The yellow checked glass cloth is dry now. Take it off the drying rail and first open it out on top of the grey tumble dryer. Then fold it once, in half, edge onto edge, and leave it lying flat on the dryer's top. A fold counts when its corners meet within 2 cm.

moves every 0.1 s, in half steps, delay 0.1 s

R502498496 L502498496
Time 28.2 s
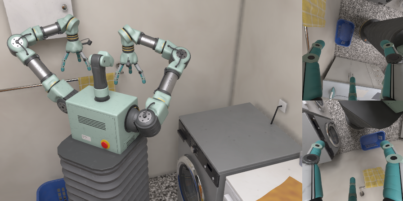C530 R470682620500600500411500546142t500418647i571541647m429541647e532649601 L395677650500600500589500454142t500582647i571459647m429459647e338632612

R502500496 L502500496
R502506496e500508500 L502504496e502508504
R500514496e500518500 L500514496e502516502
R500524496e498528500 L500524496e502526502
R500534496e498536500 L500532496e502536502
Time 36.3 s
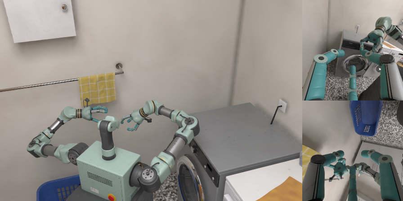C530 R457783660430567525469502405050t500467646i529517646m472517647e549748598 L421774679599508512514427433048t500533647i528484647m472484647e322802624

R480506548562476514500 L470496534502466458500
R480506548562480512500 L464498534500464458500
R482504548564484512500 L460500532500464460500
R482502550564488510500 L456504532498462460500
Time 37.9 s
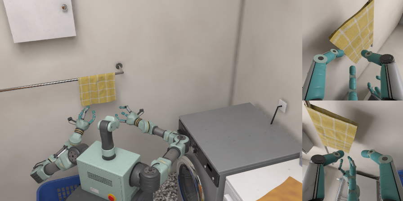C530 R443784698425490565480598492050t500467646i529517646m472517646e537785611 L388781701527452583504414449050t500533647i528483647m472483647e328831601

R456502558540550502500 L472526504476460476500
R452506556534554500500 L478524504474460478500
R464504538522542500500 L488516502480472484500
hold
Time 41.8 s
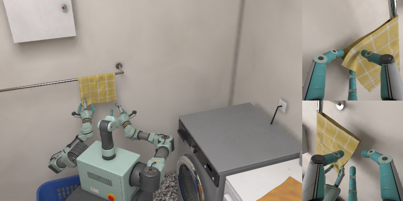C530 R435784711451469582485595527050t500467646i529517646m471517646e517791618 L382774713482466592507406466050t500533647i528483647m472483647e346835627

Lt500495500i495503500m505503500
Lt500495500i495503500m505503500
Lt500495500i495503500m505503500
Lt500495500i495503500m505503500
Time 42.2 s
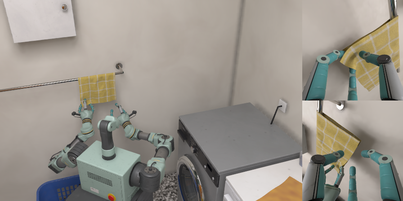C530 R435784711451469582485595527050t500467646i529517646m471517646e517791618 L382774713482466592507406466036t500526647i523487647m477487647e346835627

Lt500495500i495503500m505503500
Lt500495500i495503500m505503500
Lt500495500i495503500m505503500
Lt500495500i495503500m505503500
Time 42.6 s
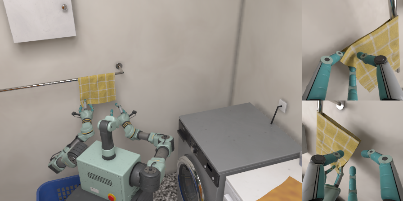C530 R435784711451469582485595527050t500467646i529517646m471517646e517791618 L382774713482466592507406466023t500520647i517490647m483490647e346835627

Lt500495500i495503500m505503500
Lt500495500i495503499m505503499
Lt500495500i495503499m505503499
Lt500495500i495503500m505503500
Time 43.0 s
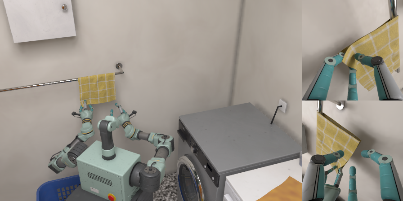C530 R435784711451469582485595527050t500467646i529517646m471517646e517791618 L382774713482466592507406466011t500514647i512493647m488493647e346835627

Lt500495500m504503500
Lt500495500i496503500m504503500
Lt500494499i495503499m505503499
Lt500493499i494504499m506504499
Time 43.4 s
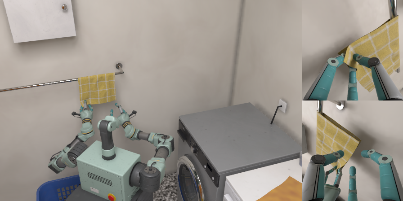C530 R435784711451469582485595526050t500467646i529517646m471517646e517791618 L382774713482466592507406466001t500509648i507495648m493496648e346835627

Lt500497498i497502498m507504498
Lt500488493i486509491m514508491
Lt500477487i474516481m525515481
Lt500469480i466520469m534520468
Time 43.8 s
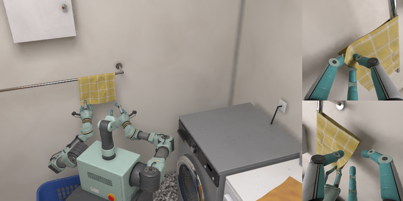C530 R435784711451469582485595527050t500467646i529517646m471517646e517791618 L382774713482466592507406466000t500509648i506495648m494496648e346835627

Lt500470480i468520470m534520469
hold
hold
hold
